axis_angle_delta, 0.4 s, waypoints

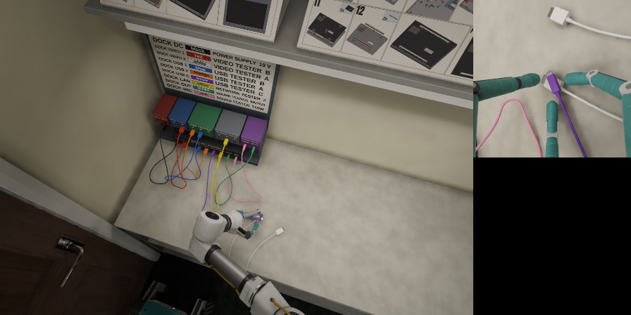R 596 -298 30, 46 -45 -77, -54 54 -64, 35, tips 0 -24 200, 21 12 200, -21 12 200. Base. Camera 300 -313 1097, 44 15 -88, 34 -94 1

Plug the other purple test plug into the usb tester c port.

position: 0.0 0.4 -0.2; rotation: -0.41 -0.27 -0.87 11.9; gripper: 2.3; thumb: 0.0 0.6 0.0; index: -0.5 -0.3 0.0; middle: 0.5 -0.4 0.0
